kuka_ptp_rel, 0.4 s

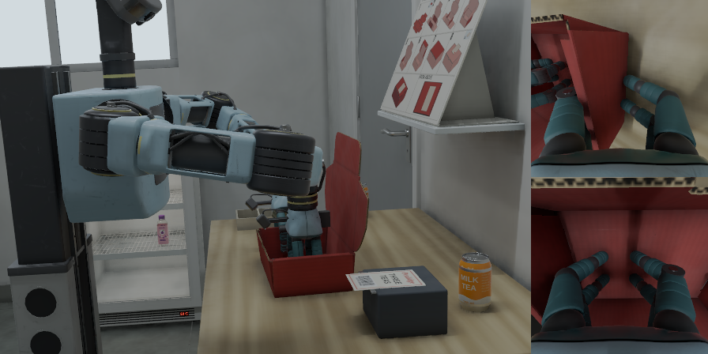R joints 83 26 -99 108 81 -81 -10, 388 -34 18, 0 1 -100, -7 100 1, 28, tips 19 -22 131, 19 22 131, -19 22 131, -19 -23 131. L joints 89 65 -111 126 -90 46 150, 376 122 20, 5 -48 -88, -5 87 -48, 11, tips 19 12 128, 19 -14 128, -19 -14 129, -19 9 126. Torso joints 656. Base. Camera 264 -1207 433, 5 98 -18, 100 -6 -5

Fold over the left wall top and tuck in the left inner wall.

R: PTP_REL {A1 -0.61, A2 0.09, A3 -0.55, A4 -0.19, A5 -0.82, A6 0.63, A7 -0.08}
R: GRIP(29.2)
L: PTP_REL {A1 -0.93, A2 0.13, A3 -0.42, A4 -0.74, A5 -0.08, A6 -0.70, A7 -1.07}
L: GRIP(0.0)
SET_torso({t1 0.8})
